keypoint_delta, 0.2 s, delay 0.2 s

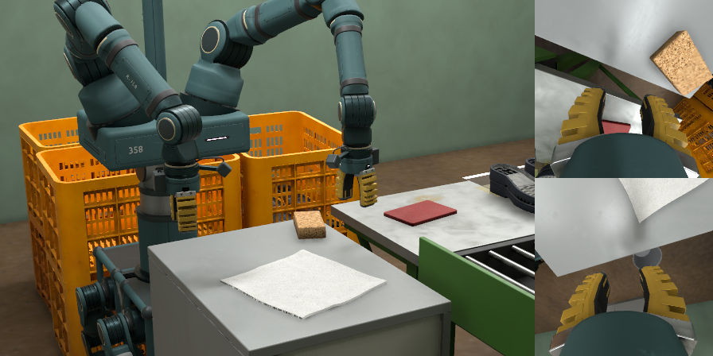R -179 597 1666, -1 100 0, 29 0 -96, 42. L 184 626 1878, 0 100 0, -63 0 77, 48. Camera 722, -1 29 96, 100 2 0

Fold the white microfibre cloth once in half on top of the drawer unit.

R558551487485501486518500512 L411521434503500492496500508
